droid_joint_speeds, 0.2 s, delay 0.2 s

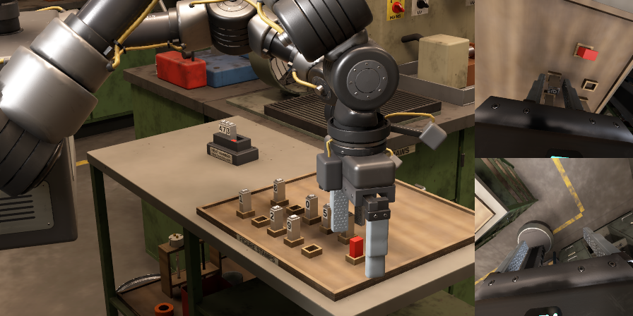R joints 137 -14 128 115 49 32 173, 461 -389 1089, 0 0 -100, 0 -100 0, 110. L joints 98 -5 -120 61 -67 22 90, 610 40 900, 0 0 -100, -93 -38 0, 35. Torso joints 729. Camera 173 -1159 1510, 18 92 -35, 98 -20 -4

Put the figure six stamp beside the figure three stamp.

[0.00, 0.00, 0.00, 0.00, 0.00, 0.00, 0.00, 0.00, 0.00, 0.00, -0.01, -0.01, 0.00, 0.00, 0.00, 1.00, 0.000]
